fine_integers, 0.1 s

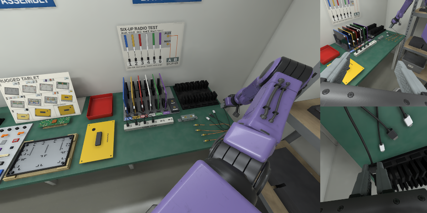R 265 -784 889, 41 -25 -87, 63 77 8, 16. L 383 217 1187, 13 -95 -29, -98 -8 -18, 94. Base. Head -42 47. Camera 109 -53 1535, 51 -46 -73, -67 -74 0
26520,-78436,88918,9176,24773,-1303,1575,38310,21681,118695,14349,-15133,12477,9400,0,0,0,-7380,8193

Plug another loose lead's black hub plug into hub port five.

24989,-76531,95366,11493,23106,302,0,38312,21677,118687,14353,-15132,12477,9400,-7,1,-5,-7374,8196
